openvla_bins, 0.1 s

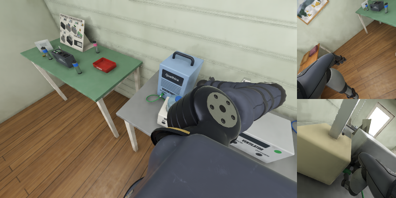R 464 71 771, 30 67 68, 76 26 -59, 2, tips 17 34 106, 19 58 108, 7 45 63, -10 42 56, -22 42 51. L -438 219 167, 0 64 77, 85 41 -34, 96, tips 15 12 123, 21 -106 124, 4 -106 125, -13 -107 122, -28 -104 102. Base. Head -58 50. Camera 666, 0 -64 -77

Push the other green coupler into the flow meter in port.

128 128 128 128 128 128 0 128 128 128 128 128 128 128 128 128 128 128 128 128 128 128 128 128 128 128 128 128 255 128 128 128 128 128 128 128 128 128 128 128 128 128 128 128 128 128 128 128 128
